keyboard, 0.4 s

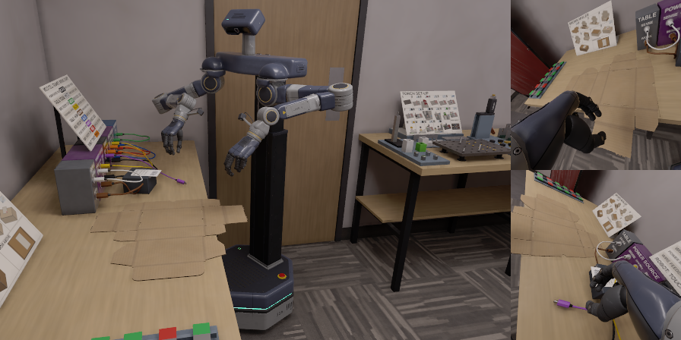R -349 516 1615, 3 99 -10, -51 -7 -86, 24, tips 15 27 125, 24 66 125, 6 66 126, -10 40 66, -21 40 59. L -67 495 1326, -15 98 14, 68 0 73, 28, tips 15 -26 124, 24 -68 125, 6 -69 125, -10 -40 66, -21 -39 60. Base. Camera 667, 1 35 94, 100 -2 0

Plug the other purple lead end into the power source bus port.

R> a2 f63 w1
